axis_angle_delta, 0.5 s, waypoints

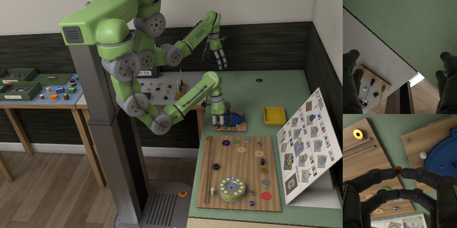R 419 64 55, 20 -6 -98, 28 96 0, 5, tips 19 -12 131, 18 9 131, -18 5 130, -18 -6 129. L 333 485 179, 0 0 -100, 70 -71 0, 126, tips 18 74 147, 18 -74 147, -18 -74 147, -18 74 147. Base. Camera 538 -1178 1041, -24 78 -58, 97 21 -12

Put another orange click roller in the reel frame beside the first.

right position: 2.6 5.4 1.7; rotation: 0.00 -0.01 -1.00 33.8; gripper: 0.0; thumb: 0.0 0.8 -0.5; index: 0.0 -1.3 -0.8; middle: 0.0 -0.8 -0.5; ring: 0.0 0.8 -0.5
left position: 0.0 0.0 0.0
base: 0.0 0.0 0.0
